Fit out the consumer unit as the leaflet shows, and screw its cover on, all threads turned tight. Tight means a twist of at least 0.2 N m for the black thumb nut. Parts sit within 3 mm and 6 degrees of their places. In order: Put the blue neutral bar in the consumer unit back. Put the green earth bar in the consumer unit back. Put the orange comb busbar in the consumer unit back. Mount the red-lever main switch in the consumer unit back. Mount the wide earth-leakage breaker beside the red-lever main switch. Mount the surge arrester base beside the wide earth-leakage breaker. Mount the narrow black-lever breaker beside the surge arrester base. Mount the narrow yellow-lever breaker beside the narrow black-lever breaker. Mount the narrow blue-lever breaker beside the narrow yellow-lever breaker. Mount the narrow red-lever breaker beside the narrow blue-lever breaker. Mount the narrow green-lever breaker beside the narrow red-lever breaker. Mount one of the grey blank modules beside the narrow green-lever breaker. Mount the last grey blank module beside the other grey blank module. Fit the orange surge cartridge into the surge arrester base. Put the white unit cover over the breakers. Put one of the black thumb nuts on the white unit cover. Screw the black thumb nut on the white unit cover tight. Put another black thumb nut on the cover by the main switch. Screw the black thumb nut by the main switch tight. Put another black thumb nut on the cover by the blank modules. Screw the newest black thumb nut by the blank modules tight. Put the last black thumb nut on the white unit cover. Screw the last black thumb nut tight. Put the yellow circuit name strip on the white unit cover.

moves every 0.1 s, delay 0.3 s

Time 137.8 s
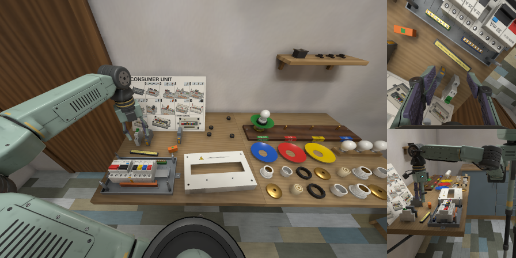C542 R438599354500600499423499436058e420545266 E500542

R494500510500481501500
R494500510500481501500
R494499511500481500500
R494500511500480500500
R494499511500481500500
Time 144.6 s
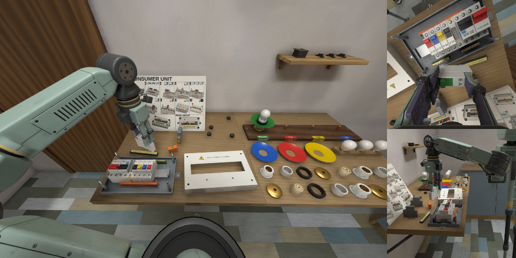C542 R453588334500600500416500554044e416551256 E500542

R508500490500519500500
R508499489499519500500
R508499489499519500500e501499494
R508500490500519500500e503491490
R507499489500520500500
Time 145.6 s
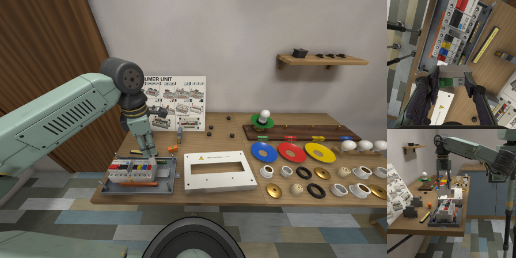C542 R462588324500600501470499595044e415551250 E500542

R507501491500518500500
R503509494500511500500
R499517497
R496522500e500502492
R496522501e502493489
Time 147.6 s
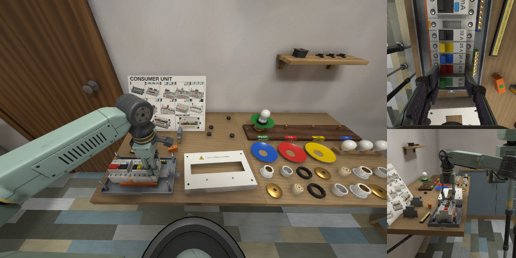C542 R463607319500600500500500600044e414556244 E500542

R501505500
R500505500
R500505500
R500506500
R500506500
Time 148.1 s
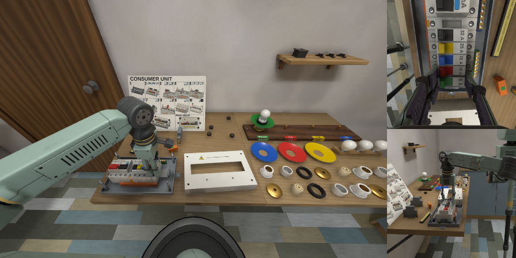C542 R463609319500600500500500600044e414556244 E500542

hold
hold
R500501500
R500497500
R501496500
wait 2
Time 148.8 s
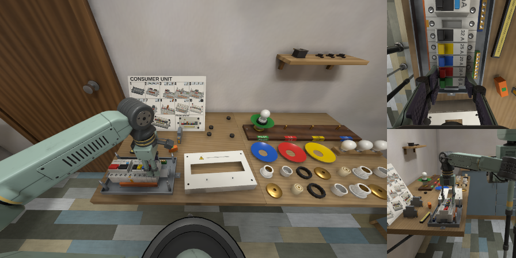C542 R463610319500600500500500600044e414557244 E500542

R501496500500500500514
R501496500500500500512
hold
hold
R500491500
R500474500
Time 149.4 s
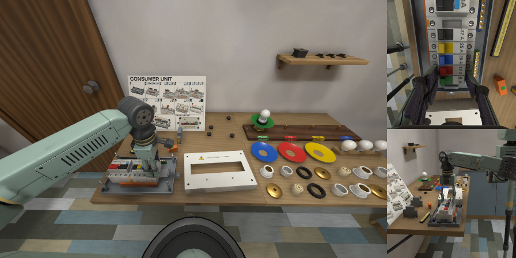C542 R464609319500600500500500600056e414556244 E500542

R500471500
R500483500
hold
hold
hold
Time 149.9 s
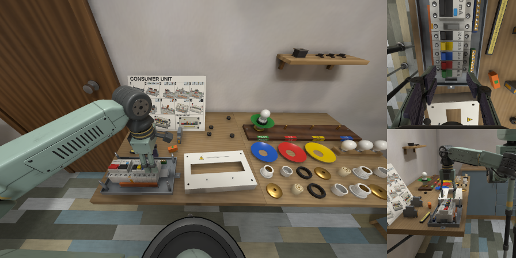C542 R464600319500600500500500600056e415552244 E500542

hold
R492500520500500500504
R484500539
R481500548500501500500
R483499546
R482498545
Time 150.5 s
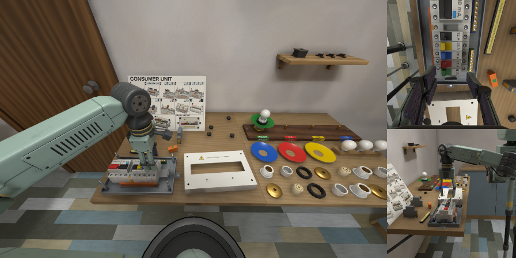C542 R461600325500600500500500600061e415552250 E500542

R481499546
R479499547
R480498547501501500503
R480498546501501501503
R480500544501500501497
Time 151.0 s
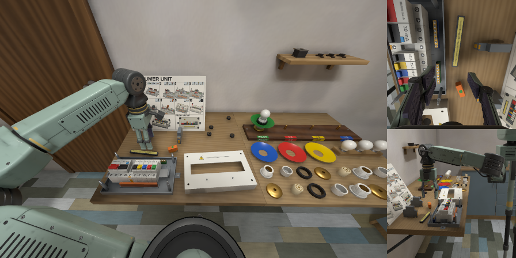C542 R451599349501600499501501600060e418553269 E500542

R485508532
R492518517
R497526507
R500530503
R500525501
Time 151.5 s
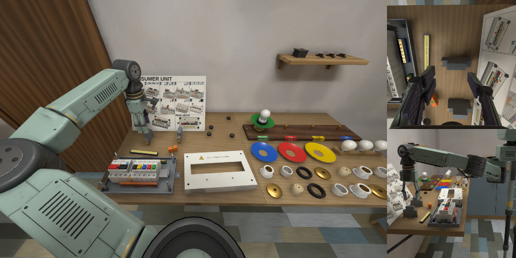C542 R442601369501600499501501600058e422556283 E500542

R500515500
R500506499
R500502499
hold
hold
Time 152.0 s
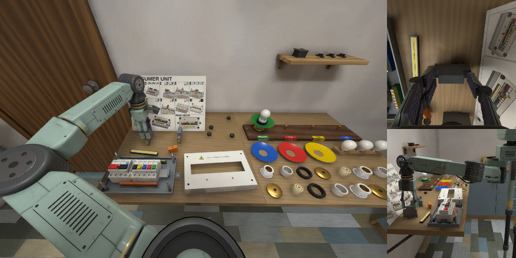C542 R442613370500600500501500600058e420561283 E500542

R500500500500501500460
R500500501500501500460
R500500501500500500460
R500500500500499500460
R500500500500500500490
R500500500500500500490
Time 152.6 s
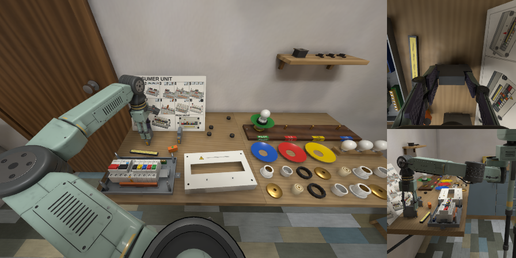C542 R441613370500600500502500600044e420561283 E500542

R500500500500500500490
hold
hold
hold
hold
